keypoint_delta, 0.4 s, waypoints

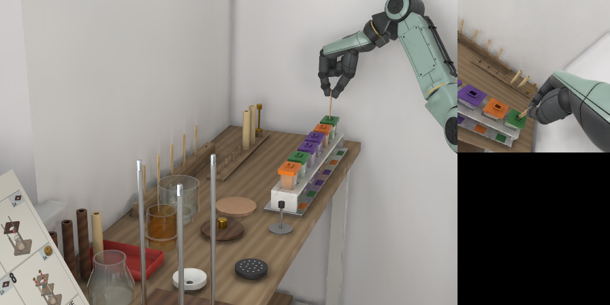R 259 514 1792, -11 99 10, -89 -14 44, 0, tips 20 49 148, 22 66 150, 8 54 76, -14 52 68. Base. Camera 681, 0 35 94, 100 -1 0

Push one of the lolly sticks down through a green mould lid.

R500508500500500500500500500t501507498i501495498m500499500r500499500 B500500500
